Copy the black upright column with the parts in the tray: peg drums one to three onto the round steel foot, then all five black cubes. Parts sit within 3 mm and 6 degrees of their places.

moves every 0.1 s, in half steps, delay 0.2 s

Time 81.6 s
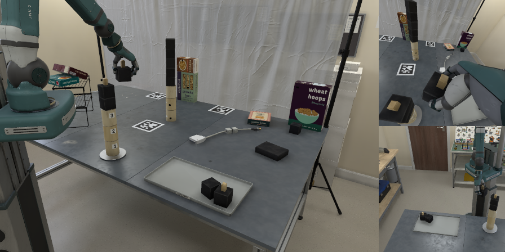C523 R422566565469591528587515547057t515511624i521583626m504583626e381464471

R425474540500480500500m500496499
R435492534499484503500
R451510525499488503500
R468522517500492500500
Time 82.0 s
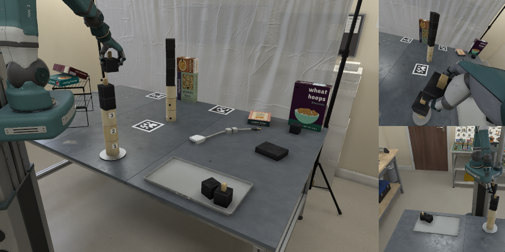C523 R406559573465591523578515561057t515511624i521583626m504583625e378463469

R480526509
R489526504502498499500
R494516502
R496504501500500500500
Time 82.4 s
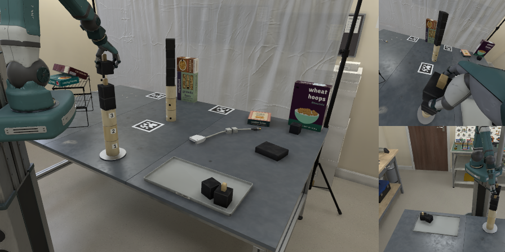C523 R400563576464591521575515565057t515511624i521583626m504583625e379464473

hold
R499500498
hold
R501504497502500499500
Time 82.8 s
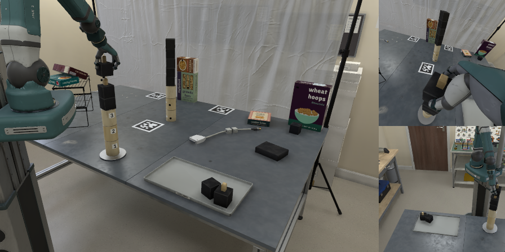C523 R399565576463591521574515565057t515511624i521583626m504583625e379464474

R501508496
R501510496504500499500
R501512496
R501510496502500499500
